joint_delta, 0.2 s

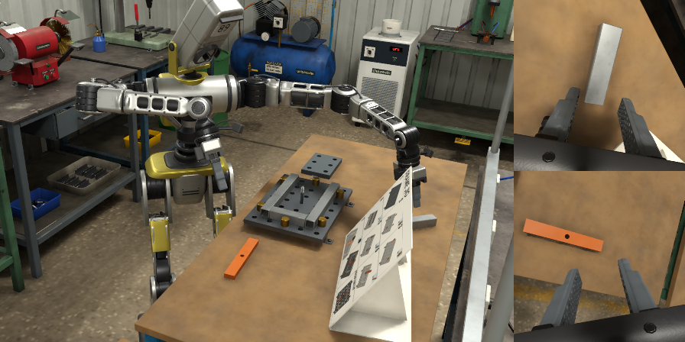R joints 110 20 -98 93 -93 69 -9, 522 0 234, 43 20 -88, 90 -14 41, 42. L joints 92 70 -100 57 -93 73 -99, 477 616 93, 15 18 -97, 99 3 16, 44. Torso joints 430. Base. Camera 1787 -296 915, -86 26 -44, 27 96 4

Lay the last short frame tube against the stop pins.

L500499500498500499500500 B500500500
